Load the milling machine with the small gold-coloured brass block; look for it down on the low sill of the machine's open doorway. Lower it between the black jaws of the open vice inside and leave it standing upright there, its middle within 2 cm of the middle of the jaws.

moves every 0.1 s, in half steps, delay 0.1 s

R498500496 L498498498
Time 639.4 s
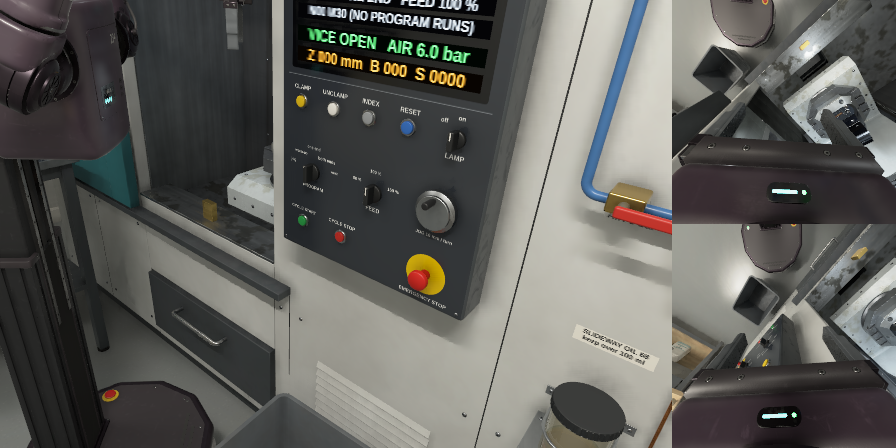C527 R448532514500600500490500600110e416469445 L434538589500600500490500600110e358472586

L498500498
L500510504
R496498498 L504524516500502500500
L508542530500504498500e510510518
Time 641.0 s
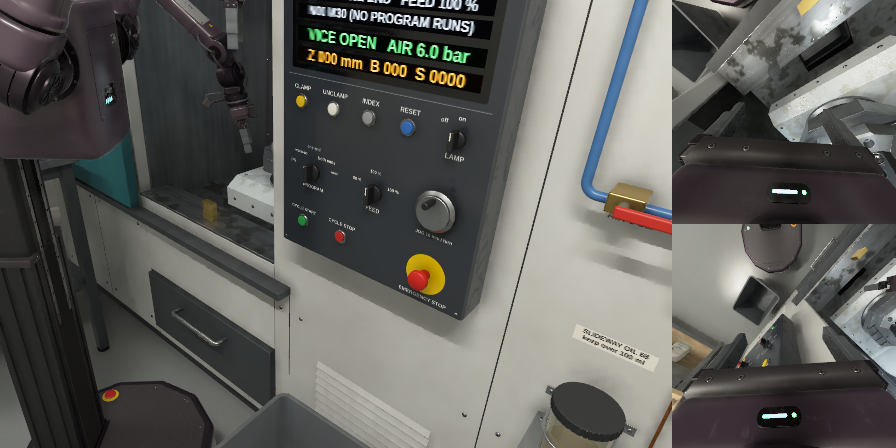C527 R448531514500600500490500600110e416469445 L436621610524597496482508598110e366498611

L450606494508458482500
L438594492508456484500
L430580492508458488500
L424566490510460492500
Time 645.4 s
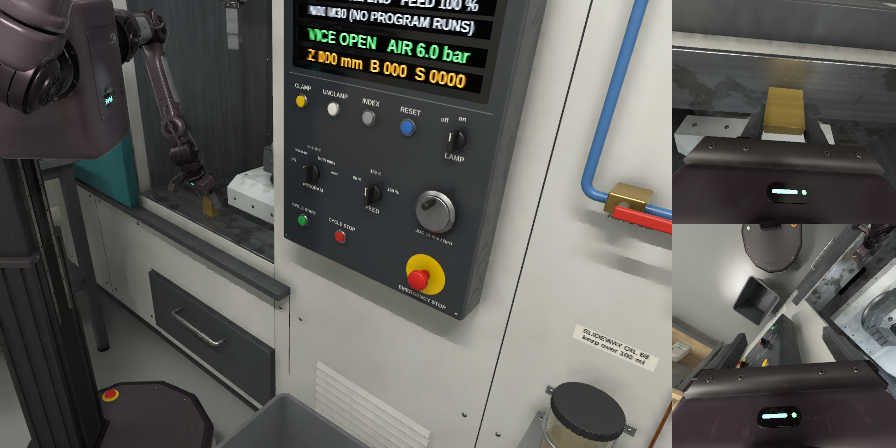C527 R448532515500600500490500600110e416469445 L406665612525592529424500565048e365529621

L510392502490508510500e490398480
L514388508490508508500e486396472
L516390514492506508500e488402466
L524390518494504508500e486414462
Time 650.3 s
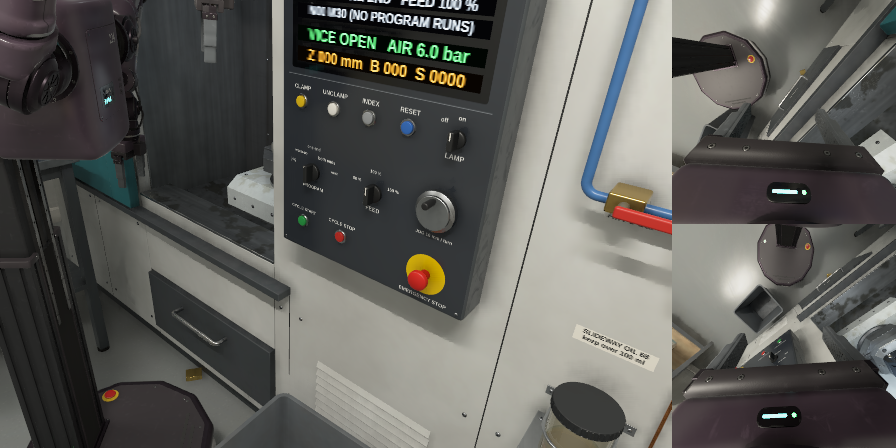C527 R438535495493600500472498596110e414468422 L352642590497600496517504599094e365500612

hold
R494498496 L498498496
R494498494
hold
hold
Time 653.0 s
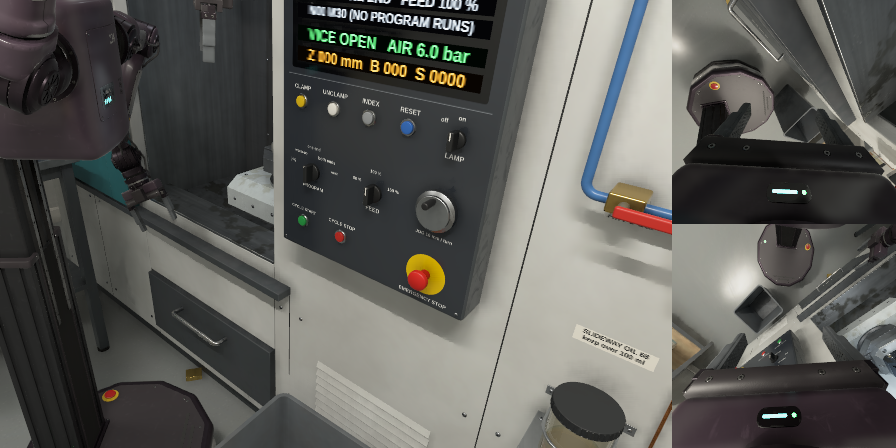C527 R437535495493600500472498596110e414468422 L371675584544588481590456500094e358545619

L492520500538542468500e448550476
L482516506542538472500e446544472
L476512510544536474500e444540468
L470508512546534478500e446532468
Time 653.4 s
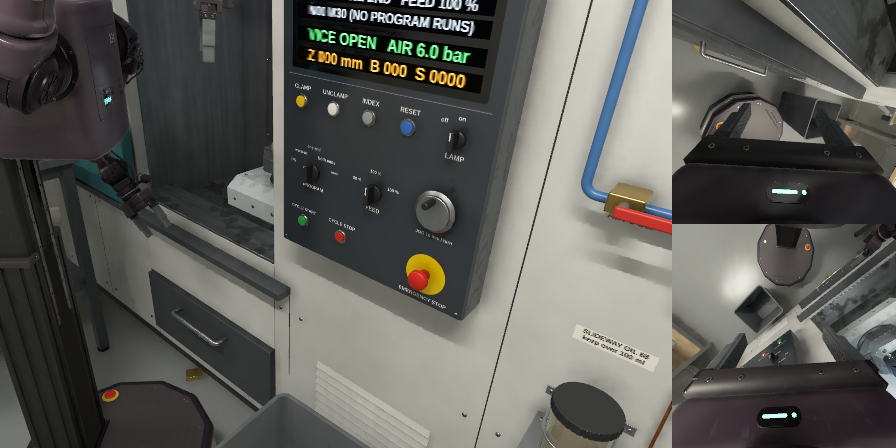C527 R437535495493600500472498596110e414468422 L369680585558580488571443459094e346555614

L464502514546530484500e446528466
L458498516546526486500e450520466
L456494516546524490500e452516466
L456492516544522494500e458512468
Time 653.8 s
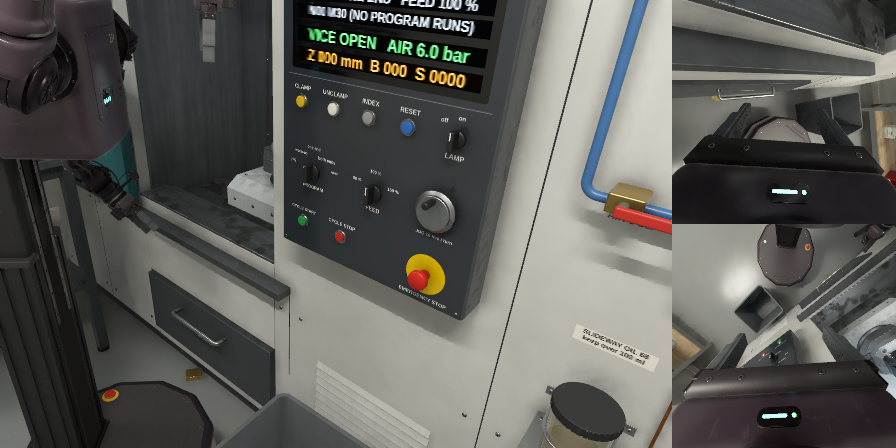C527 R437535495493600500472498596110e414468422 L361681589568573502548458423094e332562605

L458490514540520496500e462508470
L460488512536516498500e466506472
L464488512530514498500e472502476
L470490510524512500500e476502480
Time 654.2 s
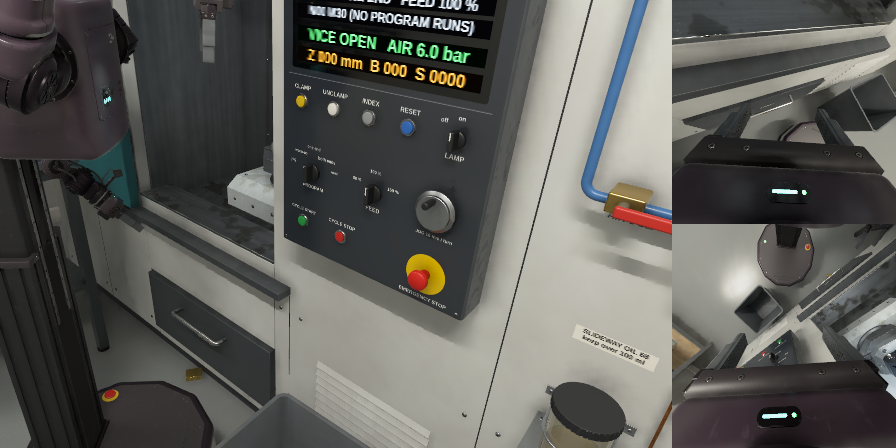C527 R437535495493600500472498596110e414468422 L353679592570570512536479409094e326563600

L476492506520508500500
L482492504514504500500
L490496500
L496498498502500500500
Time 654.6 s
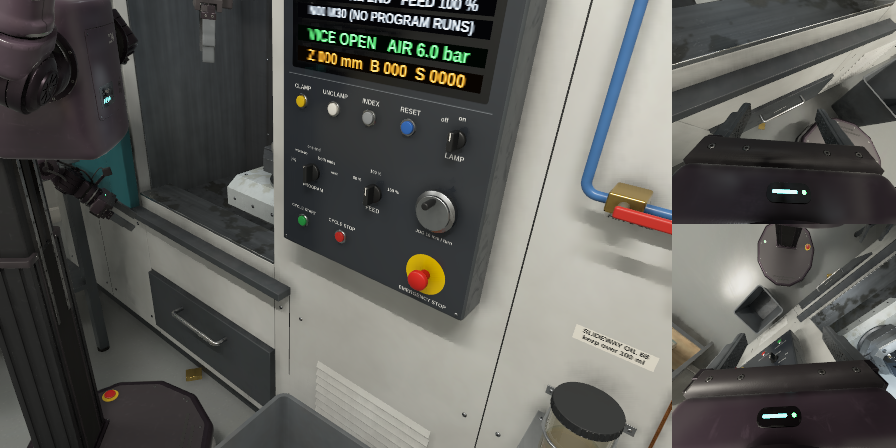C527 R437535495493600500472498596110e414468422 L347678594571568517529494405094e323563597

hold
hold
R498500498 L500500498
R498504498 L500504498
R498510496e496508502 L500510498e500508500
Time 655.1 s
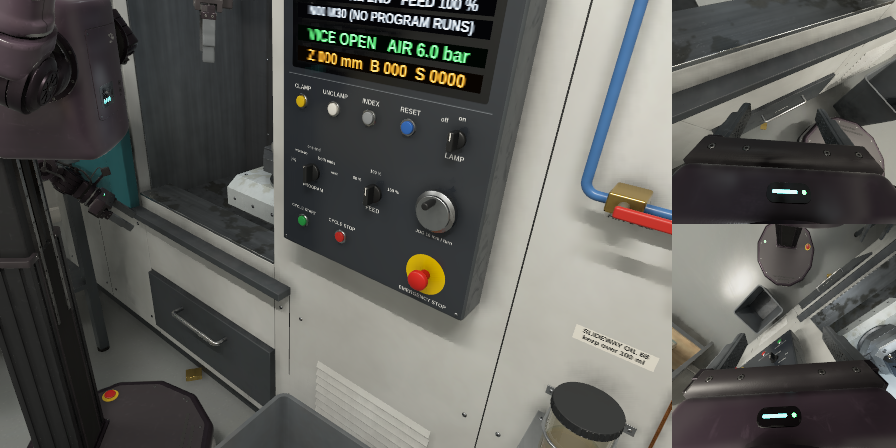C527 R437535495493600500472498596110e414468422 L347678593571568518529494405094e322564596

R498516496e494516502 L500516500e500516502
R498522498e496524504 L498522500e500522504
R498528498e500530504 L498526498e500528502
R498534498e500536502 L500534498e500534502
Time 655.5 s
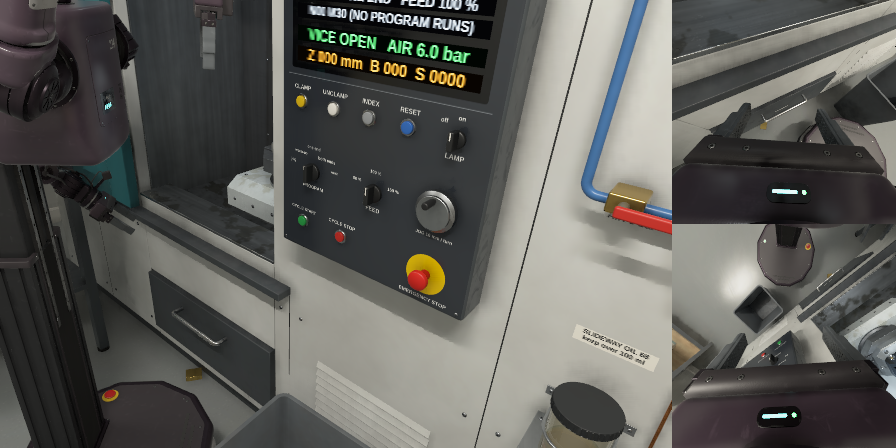C527 R437539495493600500472498596110e414473422 L347682594571568518529494405094e322569596

R498540496e500540502 L500540498e500540500
R500546496e504544500 L498546498e500546498
R500552496e508546500 L498550498e500548494
R498548498e506544500 L500546498e500546496
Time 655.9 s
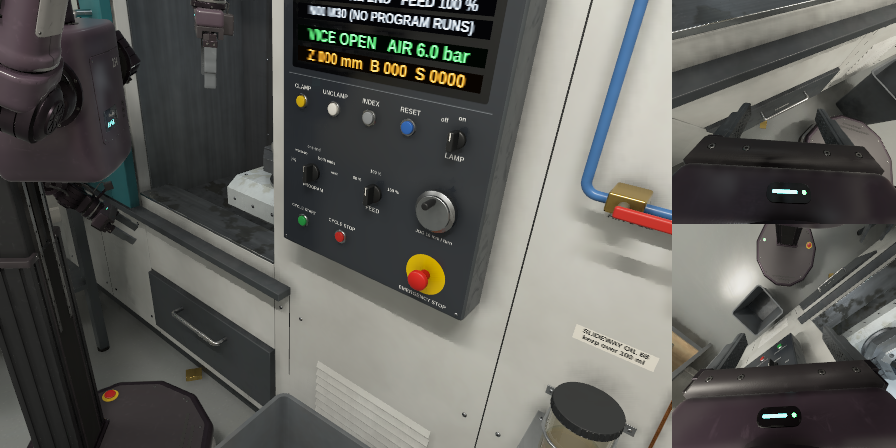C527 R437548495493600500472498596110e414481422 L347690594571568518529494405094e322576596

R498542498e502542502 L500542498e500542498
R498538498e500540502 L498540498e500540500
R498538498e500540502 L498540498e500540502
R498540498e498540502 L500540498e500540502
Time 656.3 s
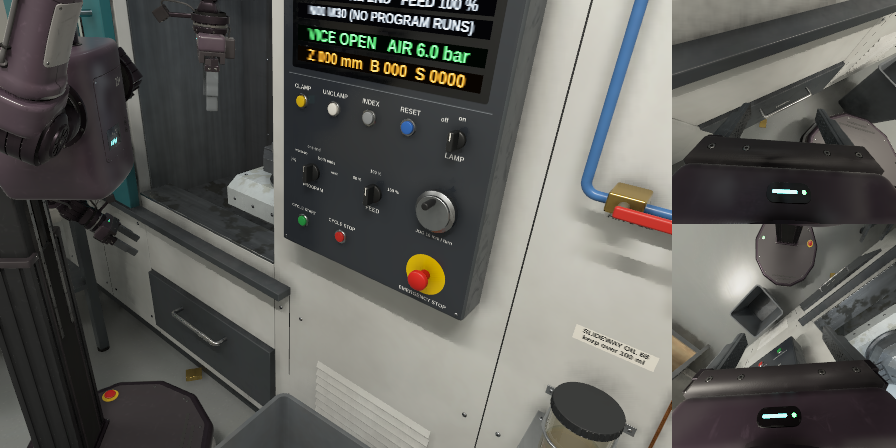C527 R437558495493600500472498596110e415490422 L347700593571568518529494405094e322586595

R498542498e500540502 L500540498e500540502
R498542496e502542502 L498540500e500542500
R498538496e500540502 L498538500e502540502
R498540498e500540502 L500540498e500540500
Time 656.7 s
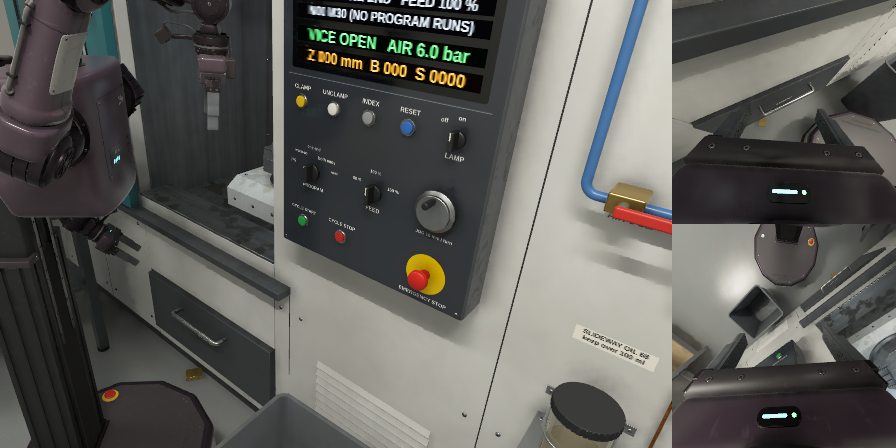C527 R437567495493600500472498596110e415499422 L347710594571568518529494405094e322595595

R498540498e500540502 L500540498e500540500
R500538498e498540502 L498538498e500538502
R500540498e500540502 L500540498e500540502
R498540498e500540502 L500540498e500542500
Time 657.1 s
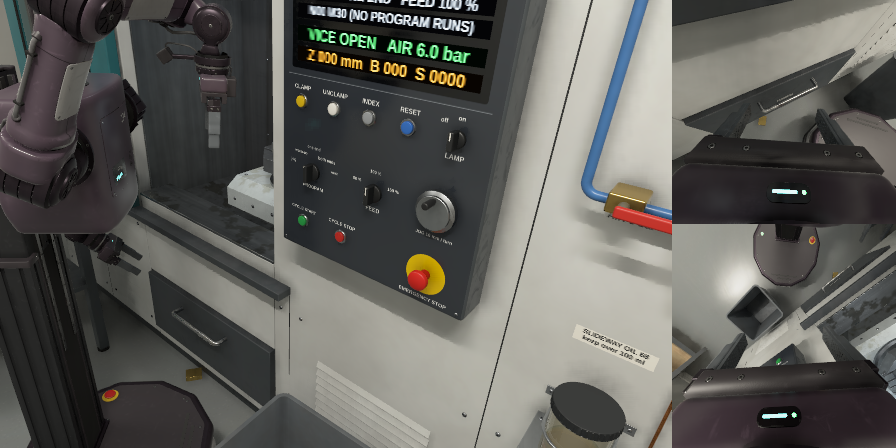C527 R437577495493600500472498596110e415510422 L347720593571568518529494405094e322606595

R498538496e500540502 L500538500e502540502
R498542496e502542500 L498542500e500542500
R498542498e500542502 L500542498e500542500
R498540498e498540504 L500538498e500540502
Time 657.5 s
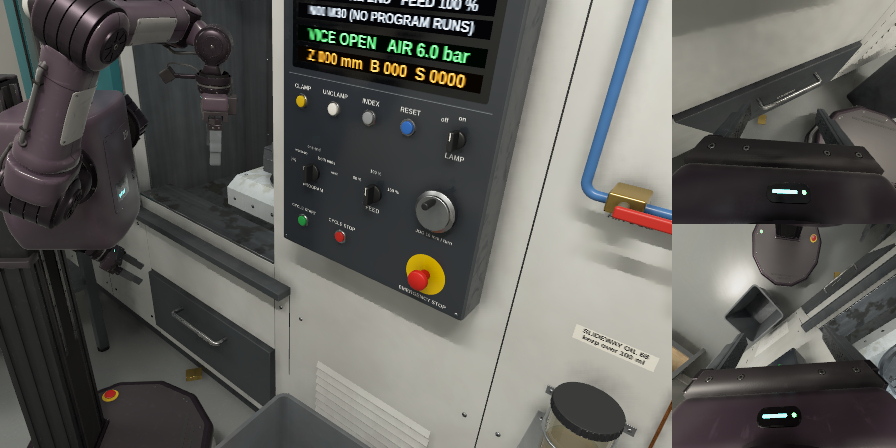C527 R437585495493600500472498596110e415517422 L347728594571568518529494405094e322613595

R498540498e500540502 L498540500e500540500
R500540498e502540502 L498542500e500542500
R500538498e500540502 L500538498e500540502
R498542498e500542502 L500540498e500540502
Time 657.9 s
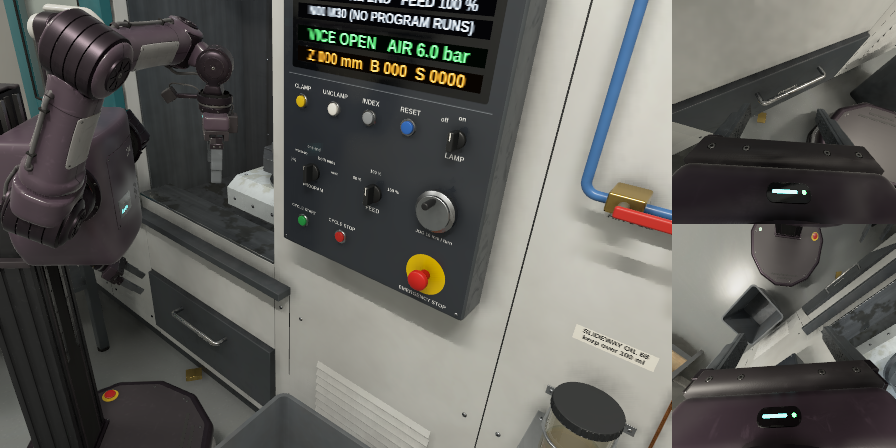C527 R437594495493600500472498596110e415526422 L347737594571568518529494405094e322623595

R498544498e500542500 L500542498e500542500
R498540496e500540502 L500540498e500540500
R500538496e500540502 L498540500e500540500
R498540498e500540502 L498540500e500542500
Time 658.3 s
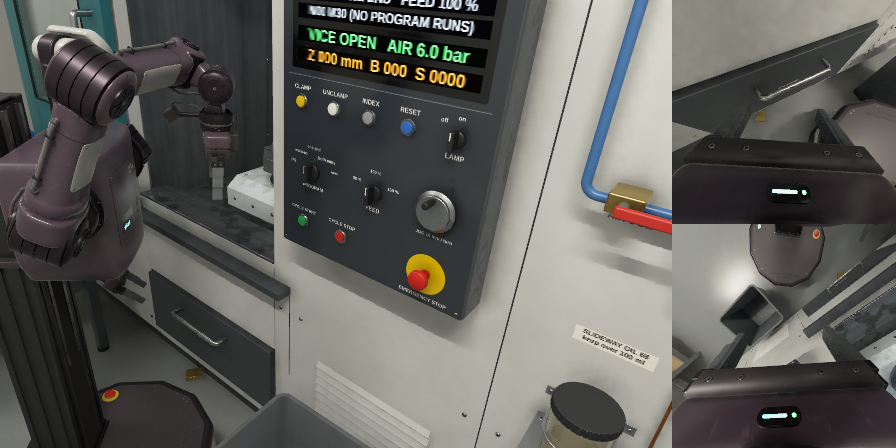C527 R437604495493600500472498596110e415536422 L347746593571568518529494405094e322632595

R498542498e500540502 L500540498e502542502
R498540498e500540502 L500538498e502540502
R500538498e500540502 L500538500e500538502
R500538498e500540502 L498538500e500538500
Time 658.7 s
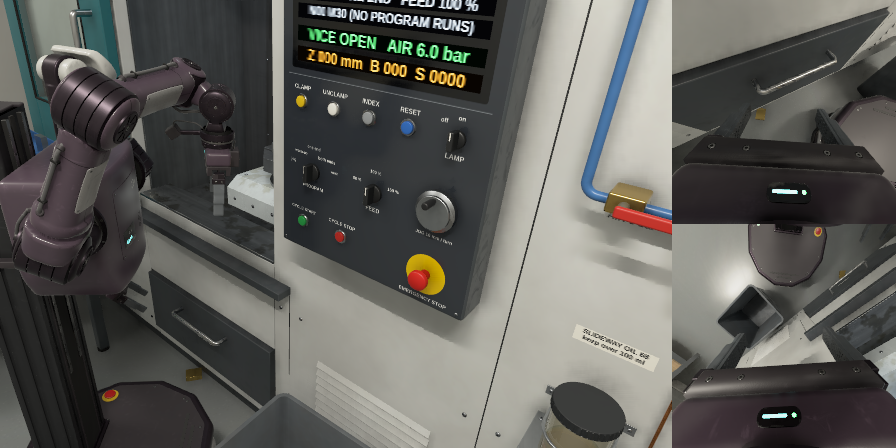C527 R437614495493600500472498596110e415547422 L347756593571568518529494405094e322643595

R498540498e500540502 L500540498e500540500
R498538498e500540502 L500538498e500540500
R498538498e500540502 L500538498e500540502
R498540498e500540502 L498540500e500540502
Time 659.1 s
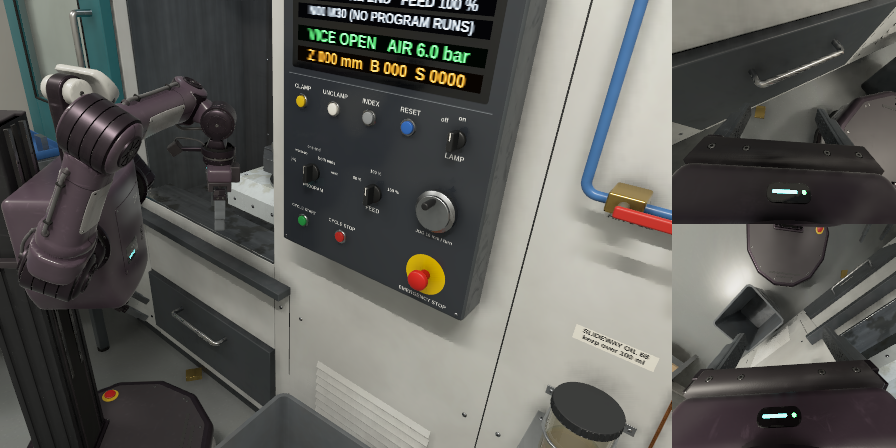C527 R437621495493600500472498596110e415554422 L347764593571568518529494405094e322649595

R500540498e498540502 L500540500e500540500
R500538498e498538502 L500536500e500538502
R498532498e494536504 L500532498e502534506
R498526498e492532504 L498526500e502528508
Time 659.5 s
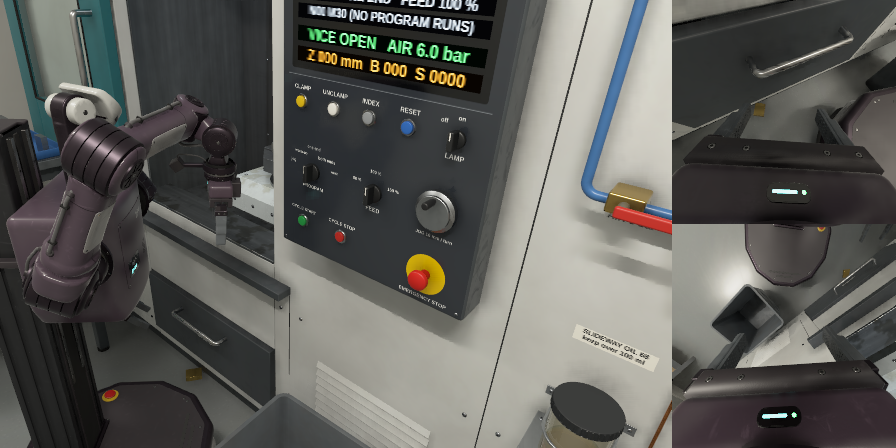C527 R437630495493600500472498596110e415562422 L347773593571568518529494405094e322658595

R498518498e496524504 L498518500e502520504
R500512498e500512502 L500512500e500512502
Re502506502
hold
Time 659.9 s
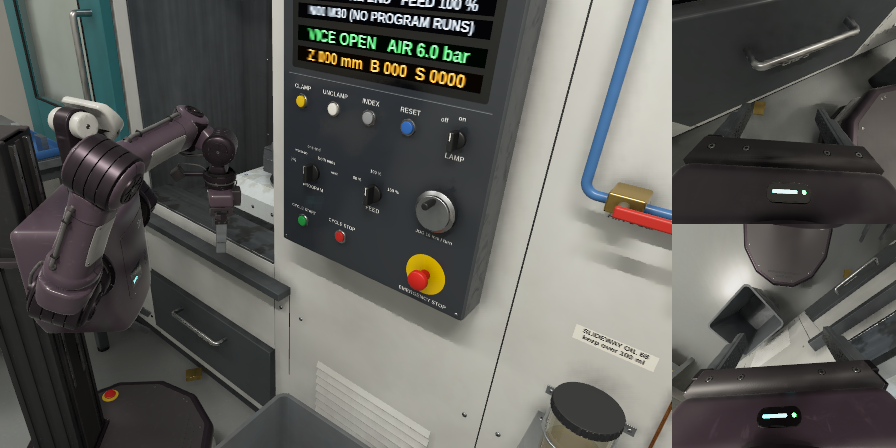C527 R437634495493600500472498596110e414568422 L347777593571568518529494405094e322663596

R498502498
hold
hold
hold
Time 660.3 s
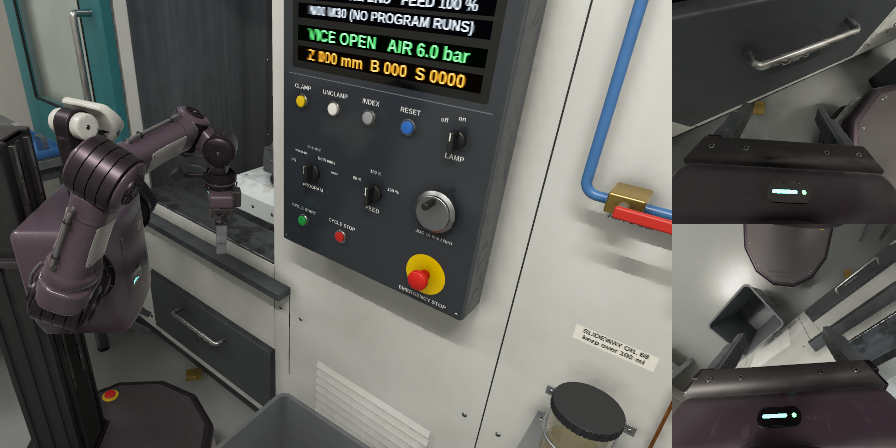C527 R437635495493600500472498596110e414568422 L347777593571568518529494405094e322663596

R498502498 L500502498
R498508498e498508502 L500508498e500510500
R500518498e498518502 L500518500e502518502
R500526498e498526502 L500524500e502526502
R500532498e500532502 L500532500e500532500
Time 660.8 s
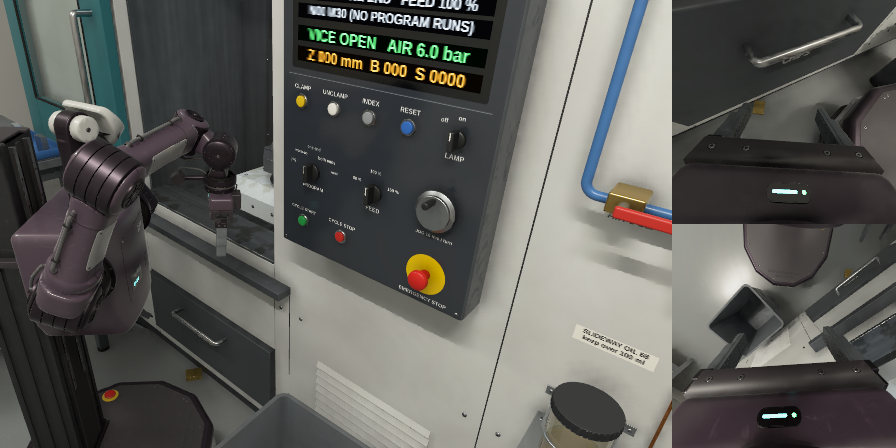C527 R437638495493600500472498596110e414572422 L347780593571568518529494405094e322667596

R498540498e502540500 L500540500e500540498
R498546498e506544498 L498546498e500546496
R498550498e508544498 L498548498e498548494
R500544498e504542500 L500544500e498542498
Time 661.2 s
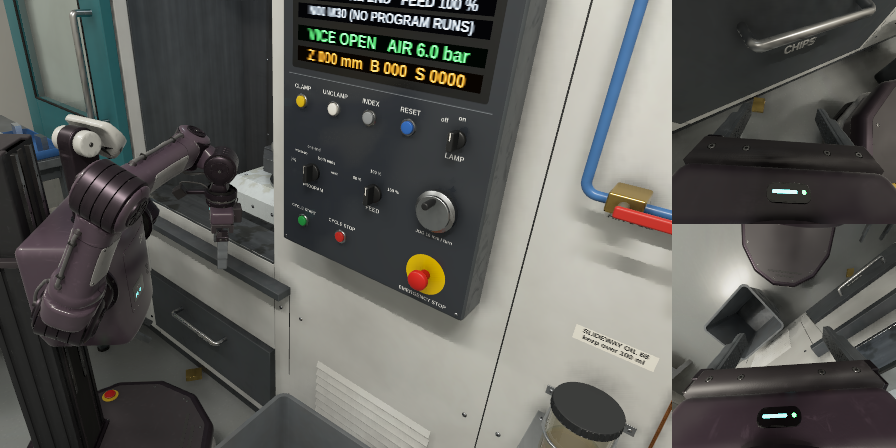C527 R437647495493600500472498596110e415581422 L347790593571568518529494405094e322677595

R500540498e500542500 L500542500e500542500
R498540498e500542502 L500540498e500542502
R498542498e500542502 L500540498e500542502
R500542498e500542502 L500540500e500542500
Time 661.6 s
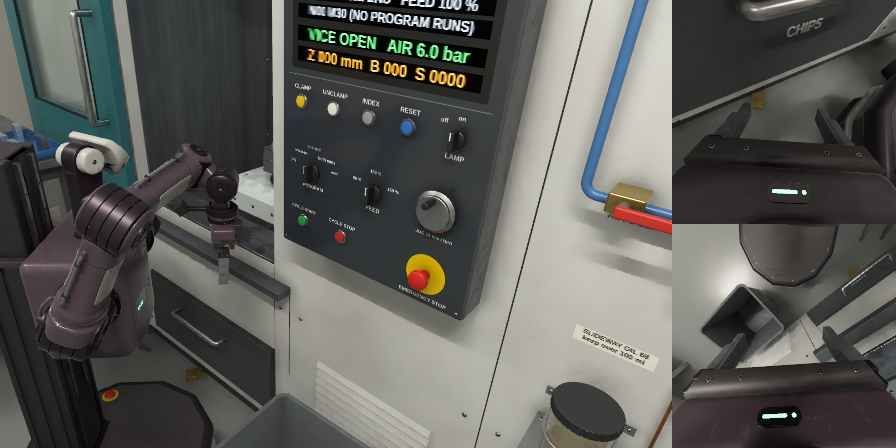C527 R437656495493600500472498596110e415588422 L347798593571568518529494405094e322684595

R500542498e500540502 L500542500e500542500
R498540498e498540502 L500540500e500540500
R498540498e500542502 L500542500e500542500
R498542498e502542502 L498542500e500544500
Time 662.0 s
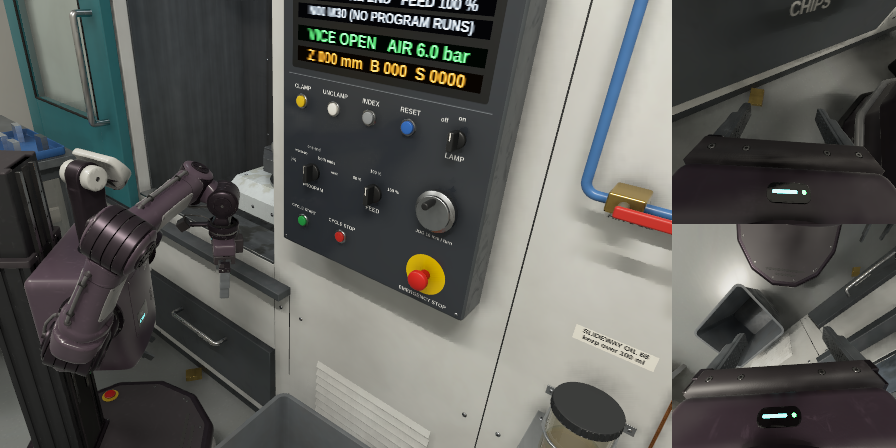C527 R437665495493600500472498596110e415597422 L347808593571568518529494405094e322693595

R500540498e500540502 L500540498e500542500
R500538498e498540502 L500538498e500538502
R498540498e500542502 L500540500e500540502
R498544498e502542502 L500544500e500544500
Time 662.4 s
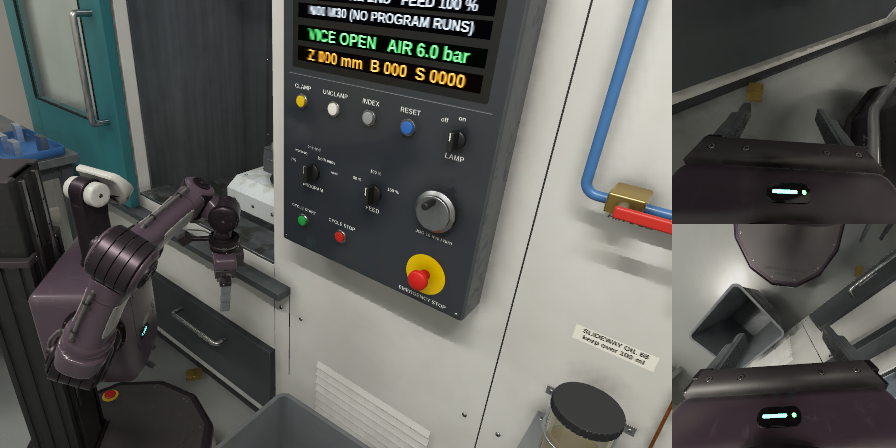C527 R437674495493600500472498596110e415606422 L347817593571568518529494405094e322702595

R500540498e500540502 L500540500e502542500
R500540498e500540502 L500540498e500540500
R498542500e500542502 L500540500e500540500
R498542500e500542502 L498542500e500542500
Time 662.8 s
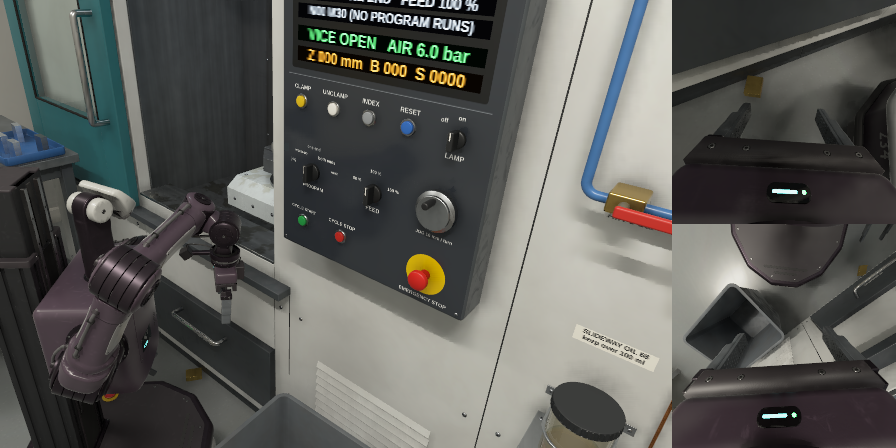C527 R437683495493600500472498596110e415616422 L347826593571568518529494405094e322711595

R500540498e500540502 L500540500e502542502
R500538498e500540502 L500538498e502540502
R498540498e500540502 L500538500e500540500
R498540498e500540500 L498540500e500540500
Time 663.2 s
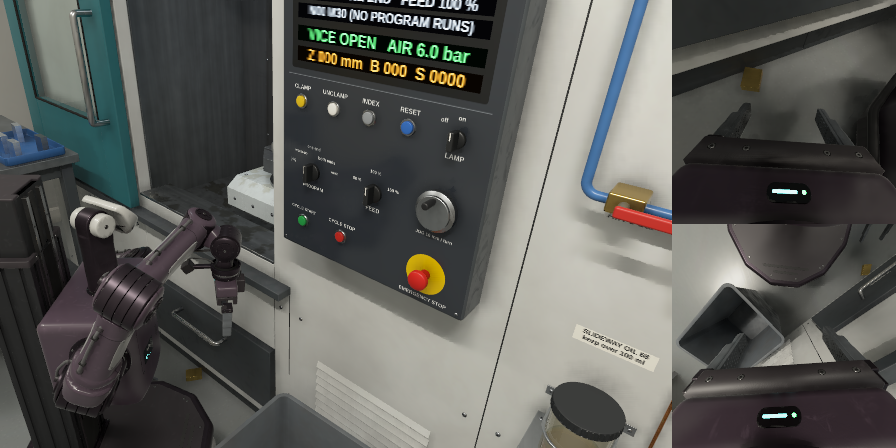C527 R437692495493600500472498596110e415625422 L347835593571568518529494405094e322721595

R500540498e500540500 L500540500e500540500
R500540498e500540502 L500540500e500540500
R500540498e500540502 L500540500e500540500
R498536500e498538502 L500536498e500538502
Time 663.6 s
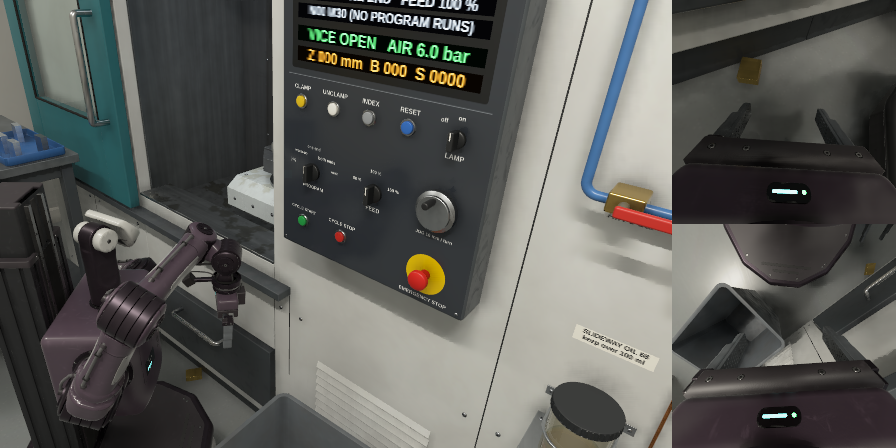C527 R437702495493600500472498596110e415634422 L347844593571568518529494405094e322730595

R498530500e494536504 L500530498e502532506
R500522498e492530506 L500522500e502526508
R500514498e494518504 L500514502e502516506
hold
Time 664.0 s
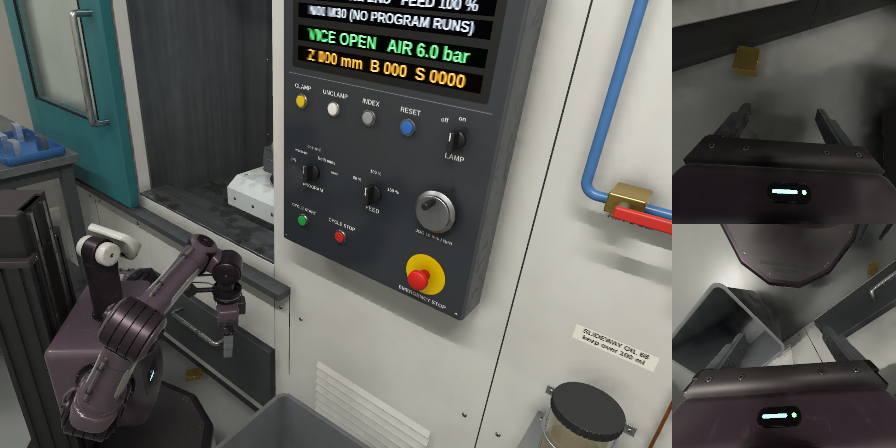C527 R437708495493600500472498596110e414642422 L347851593571568518529494405094e322737596

hold
hold
hold
hold
L508504512502500498470
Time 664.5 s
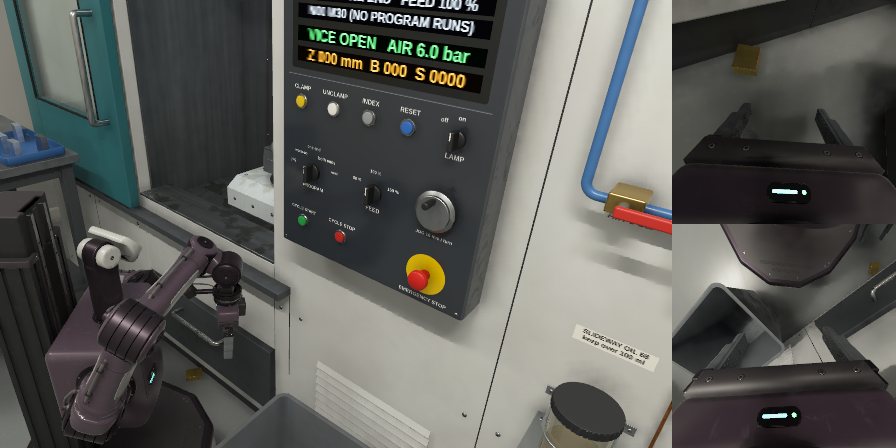C527 R437709495493600500472498596110e414642422 L347852593571568518529494405094e322738596

L516510528504500494500
L526516548506502486500
L536522564510502482500
L540526572512500482500
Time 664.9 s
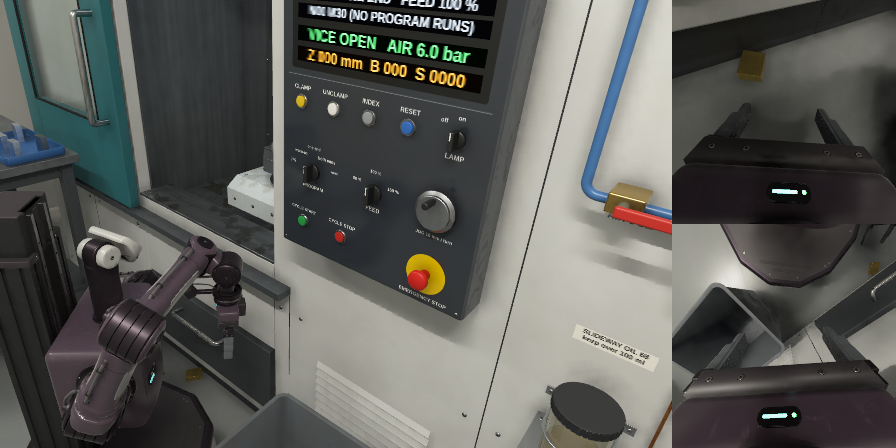C527 R437709495493600500472498596110e414642422 L351855601576562519528496404079e322744592

L540526574510500482500
L532522562508500484500
L524516546508500488500
L516510530506500492500e518546456
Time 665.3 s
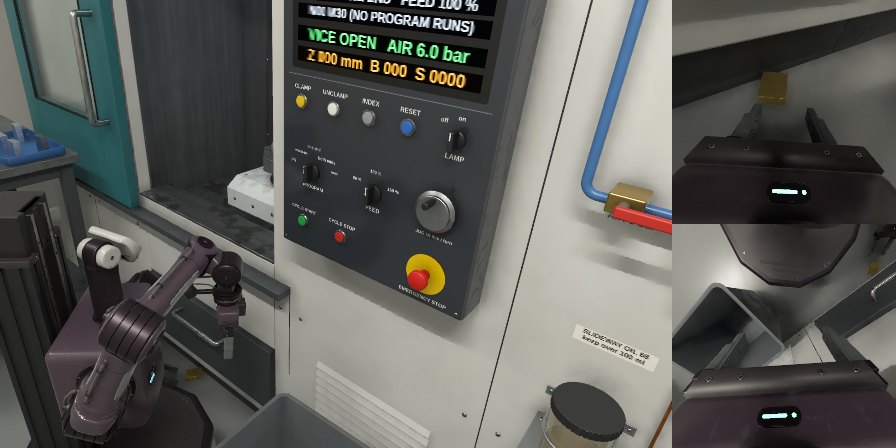C527 R437709495493600500472498596110e414642422 L358860615583551523527498404064e324756583

L508504520
L502502510
hold
hold
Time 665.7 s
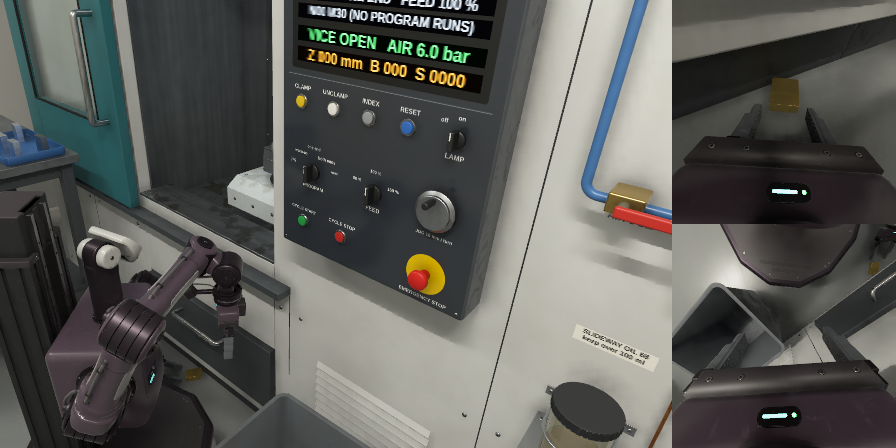C527 R437709495493600500472498596110e414642422 L361861619585547524527500404064e327762577

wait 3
L500498502
hold
hold
L500498500500500498500
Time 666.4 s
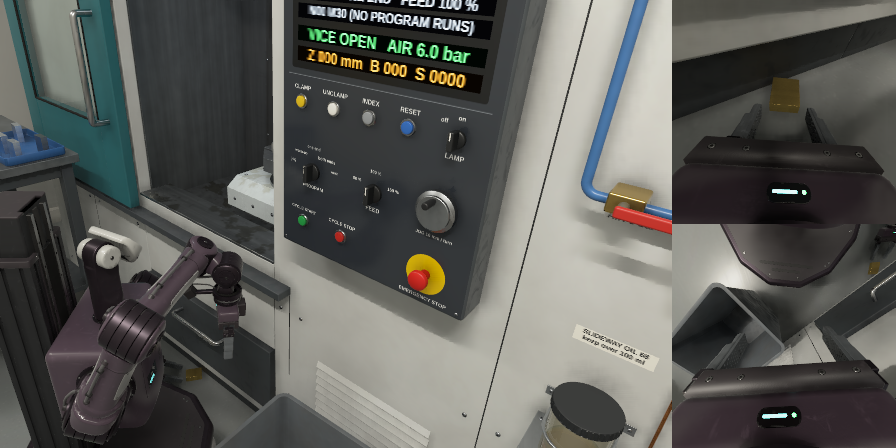C527 R437709495493600500472498596110e414642422 L361861619585548524527500404064e327762578

hold
L504500500
L514500504
L528504508e498488518
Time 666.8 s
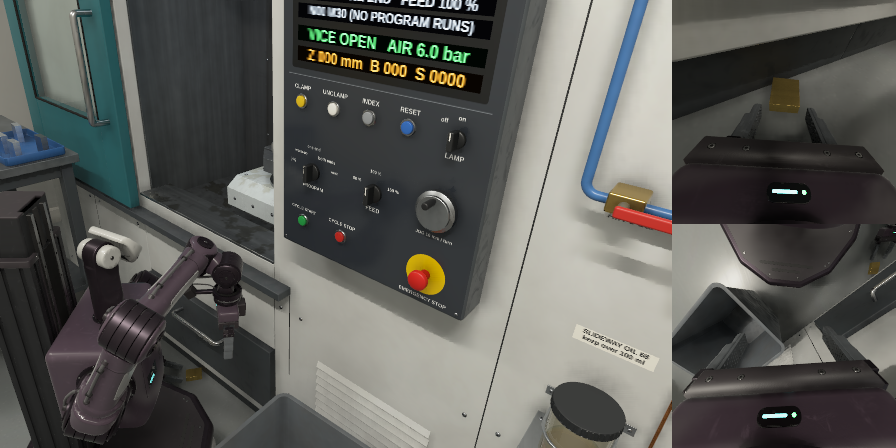C527 R437709495493600500472498596110e414642422 L361861620585547524527500404064e328763577

L536506510e502488520
L538506510
L536506510
L530504508500502500500
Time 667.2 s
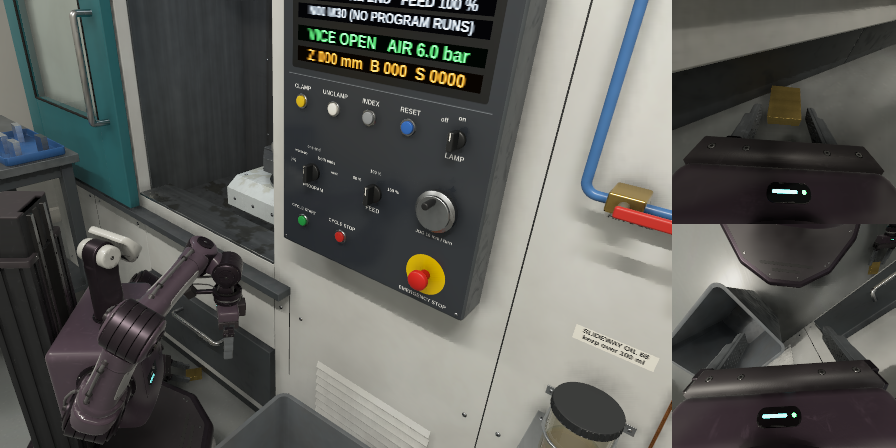C527 R437709495493600500472498596110e414642422 L368863622585547524527500404064e329762580

L522502508
L514502504
L508502502
hold
